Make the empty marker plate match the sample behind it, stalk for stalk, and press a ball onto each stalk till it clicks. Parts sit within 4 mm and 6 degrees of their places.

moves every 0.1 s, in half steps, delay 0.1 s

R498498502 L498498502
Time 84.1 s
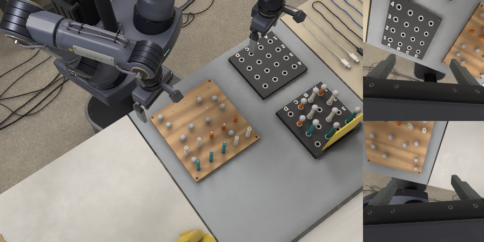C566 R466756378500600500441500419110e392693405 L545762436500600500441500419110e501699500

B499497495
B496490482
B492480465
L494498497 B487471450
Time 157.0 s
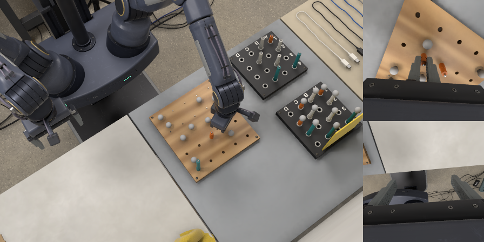C566 R400756357500600500417500444110e340694407 L516809383500600500450500414011e489713446

L500496502
L500478502
L500454504
L501426510
L506412522
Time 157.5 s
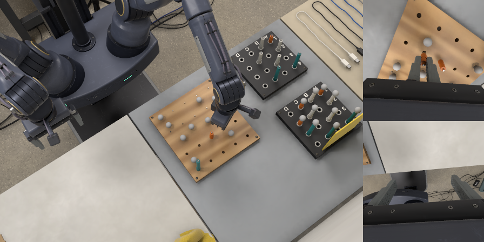C566 R400756357500600500417500444110e340694407 L516800383500600500450500414011e487710449

L519432554
L532466589
L538496607500500500500
L538510607
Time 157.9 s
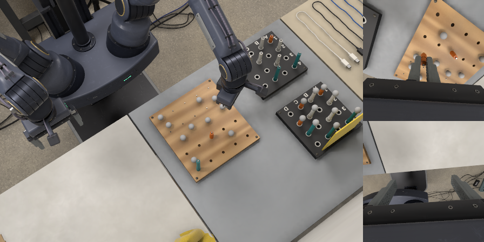C566 R400756357500600500417500444110e340694407 L522791399500600500449500414011e486704463

L538516605
L538516605
L536516605
L536516605
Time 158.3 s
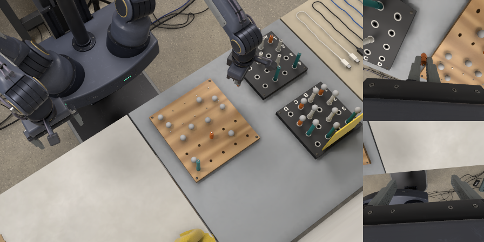C566 R400756357500600500417500444110e340694407 L531795422500600500449500414011e485701475

L538516605
L538516605
L536518605
L533520597
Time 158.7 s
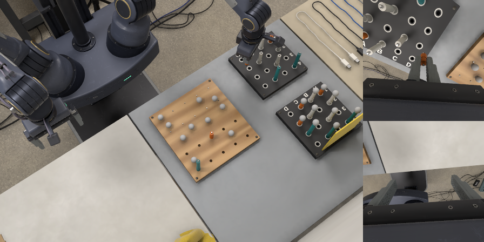C566 R400756357500600500417500444110e340694407 L540799447500600500449499414011e485700484

L525522574
L516524547
L506516522
L501504508
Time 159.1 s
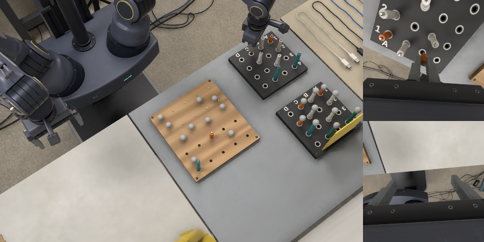C566 R400756357500600500417500444110e340694406 L544803455500600500449500414011e486701486

hold
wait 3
L498498498
hold
hold
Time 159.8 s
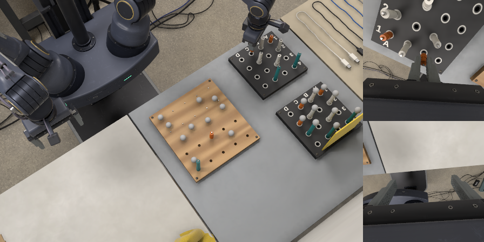C566 R400756357500600500417500444110e340694407 L544803455500600500449500414011e486701486

hold
L498504500
L498510500
L498512500
L498512500
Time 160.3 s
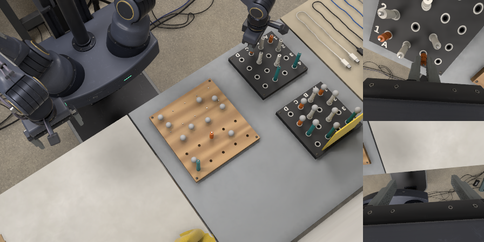C566 R400756357500600500417500444110e340694407 L544805455500600500449500414011e487701485

L498516502
L498518500
L498510500
hold
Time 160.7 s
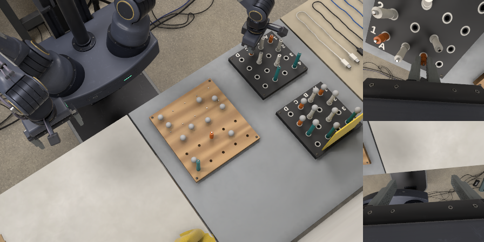C566 R400756357500600500417500444110e340694406 L544808455500600500449500414011e488702484

hold
L498502500500500500521
hold
hold
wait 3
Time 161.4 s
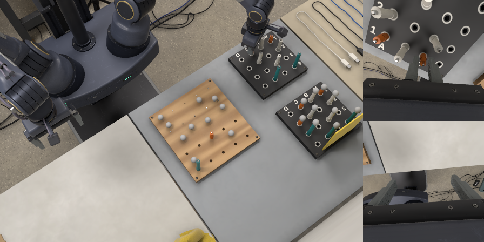C566 R400756357500600500417500444110e340694406 L544809455500600500449500414031e489702484

hold
hold
L498486502
L500468502
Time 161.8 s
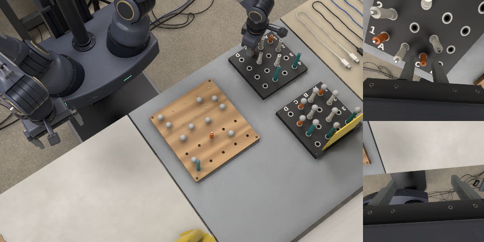C566 R400756357500600500417500444110e340694406 L544808455500600500449500414032e488702485

L493448487
L482434461500502500500
L470438437500504500500
L460458415500504500500
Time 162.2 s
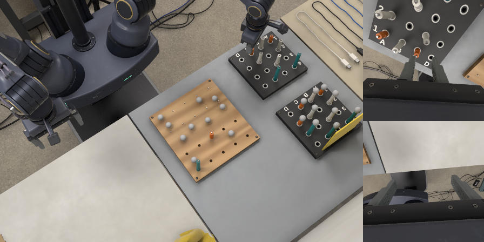C566 R400756357500600500417500444110e340694407 L540796448500600500448500414032e483699486

L455476404500504500500
L455488402500504500500
L455492402500504500500
L454492400498506500500
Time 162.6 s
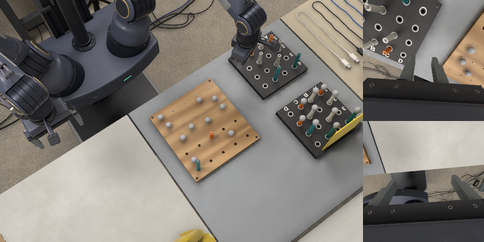C566 R400756357500600500417500444110e340694406 L530792426500600501446501416032e483699479

L455492402
L452492400500504502500
L454492400500506500500
L454492400498506500500e511518443
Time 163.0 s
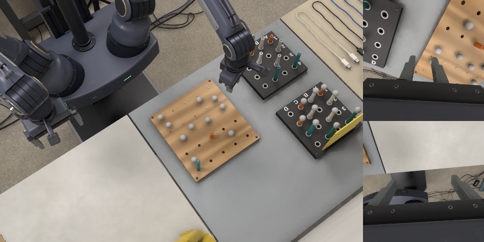C566 R400756357500600500417500444110e340694407 L519791402500600500442500418032e485702467

L452492400498504500500
L455492402500504500500
L455492402500506500500
L454492400
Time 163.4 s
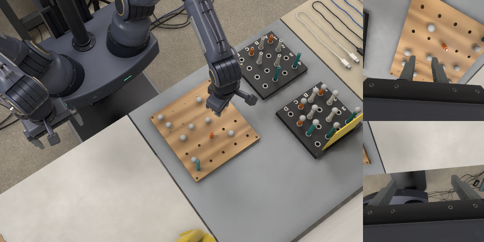C566 R400756357500600500417500444110e340693407 L509789380499600501439500420032e485707453

L455492402498504500500
L455492402498506500500
L453494402
L455496404500504498500
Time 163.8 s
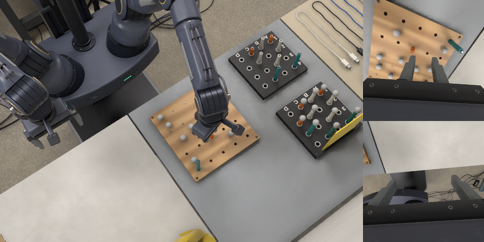C566 R400756357500600500417500444110e340693407 L500788361499600500437500422032e481715436

L462502419500504498500
L473512442498504500500
L485512469
L495506488
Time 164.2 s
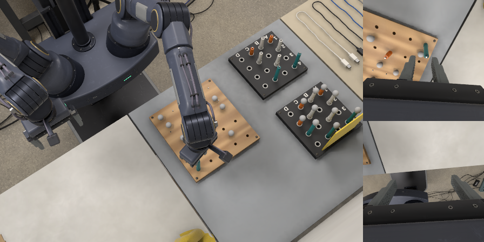C566 R400756357500600500417500444110e340693407 L494790348499600500435500424032e477724424

hold
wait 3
L500498504
hold
L500498504
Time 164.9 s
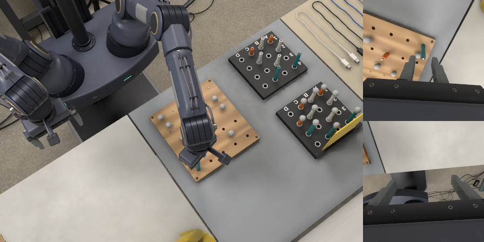C566 R400756357500600500417500444110e340693407 L494790348499600500435499424032e477724424

hold
hold
L500530504
L500560504
L500574502
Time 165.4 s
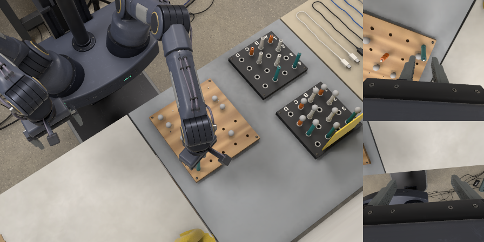C566 R400756357500600500417500444110e340693407 L494796348499600500435500424032e478725424

L500566502
L500552502
L498534502
L498516502
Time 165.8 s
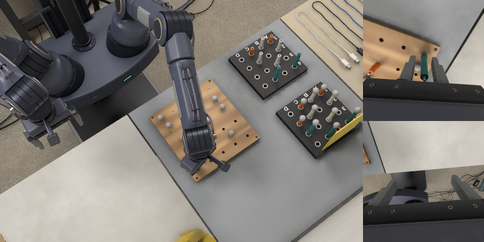C566 R400756357500600500417500444110e340693407 L494808348499600500435500424032e479728422

hold
hold
L500498502500500500468
hold
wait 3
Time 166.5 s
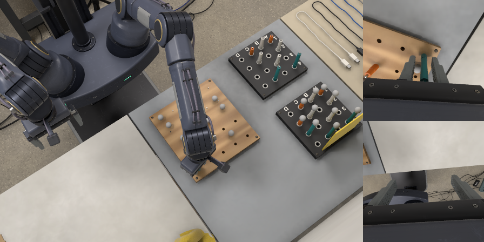C566 R400756357500600500417500444110e340693407 L494809348499600500435500424021e479728422

hold
hold
hold
L500494502
L500478502
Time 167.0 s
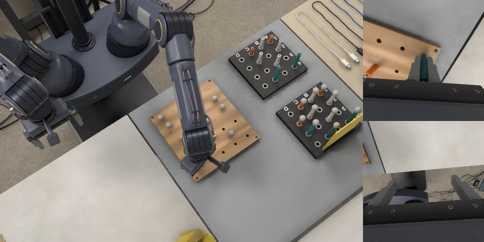C566 R400756357500600500417500444110e340693407 L494809348499600500435500424011e479728422

L500456504
L505432512
L512416525500498500500
L531430553500496500500
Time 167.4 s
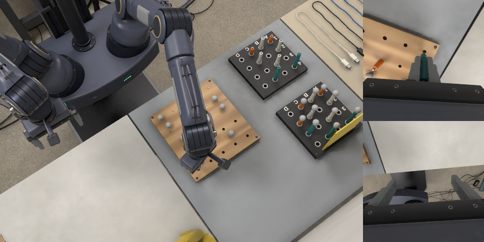C566 R400756357500600500417500444110e340693407 L495798349500600500435500424011e478723426

L547460578500496500500
L557486591500496500500
L557498595502494500500
L555508593502494500500
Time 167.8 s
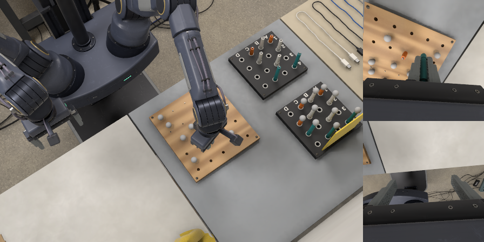C566 R400756357500600500417500444110e340693407 L507791368500600500438500421011e483713441

L555512591500494500500e528478566
L555512591500494500500
L557512595500494500500
L555512591
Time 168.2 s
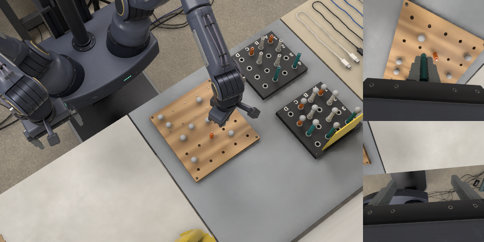C566 R400756357500600500417500444110e340693407 L518793385500600500442500419011e488708455

L557512593500496500500
L555512591500494500500
L555512593502494500500
L555512593502494500500
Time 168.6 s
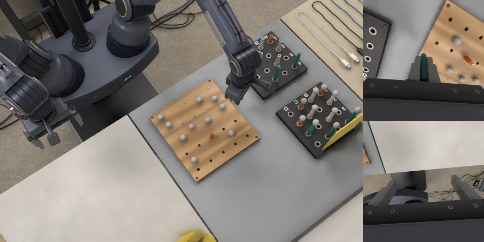C566 R400756357500600500417500444110e340693407 L530797405500600499445499417011e491706466

L555512589500494500500
L553514589500494500500
L550516584500496500500
L538520565500496500500
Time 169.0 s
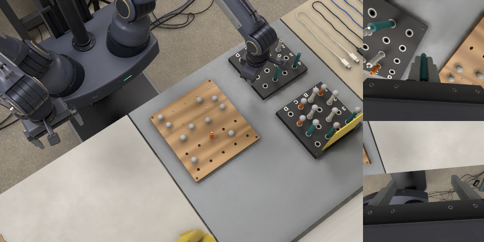C566 R400756357500600500417500444110e340693407 L543800424500600500448500414011e493706474

L524520540
L510514519
hold
hold
